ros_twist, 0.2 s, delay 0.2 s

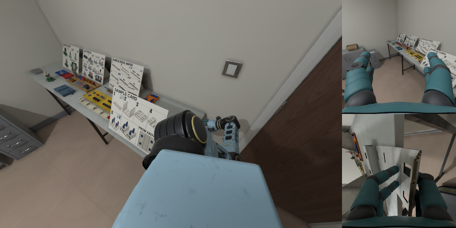R -48 -630 9, 70 -30 -65, -60 26 -76, 0, tips 19 -7 130, 19 8 131, -19 8 130, -19 -7 131. L 453 140 517, 62 -78 -7, -78 -62 -6, 112, tips 19 66 131, 19 -66 131, -19 -66 131, -19 66 131. Base. Head -80 44. Camera 64 -81 641, 13 -71 -70, -98 -18 0

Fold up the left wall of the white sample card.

right_twist: {linear: {x: 0.020, y: -0.008, z: 0.026}, angular: {x: 0.40, y: 0.93, z: 0.00}}
right_gripper: {position: 0.001}
right_thumb: {thumb_x: 0.000, thumb_y: -0.004, thumb_z: 0.005}
right_index: {index_x: 0.000, index_y: 0.000, index_z: 0.000}
right_middle: {middle_x: 0.000, middle_y: 0.000, middle_z: 0.000}
right_ring: {ring_x: 0.000, ring_y: -0.002, ring_z: 0.007}
left_twist: {linear: {x: 0.000, y: 0.000, z: 0.000}, angular: {x: 0.00, y: 0.00, z: 0.00}}
left_gripper: {position: 0.112}
left_thumb: {thumb_x: 0.000, thumb_y: 0.000, thumb_z: 0.000}
left_index: {index_x: 0.000, index_y: 0.000, index_z: 0.000}
left_middle: {middle_x: 0.000, middle_y: 0.000, middle_z: 0.000}
left_ring: {ring_x: 0.000, ring_y: 0.000, ring_z: 0.000}
cmd_vel: {linear: {x: 0.000, y: 0.000}, angular: {z: 0.00}}
head: {pan: 0.00, tilt: 0.00}
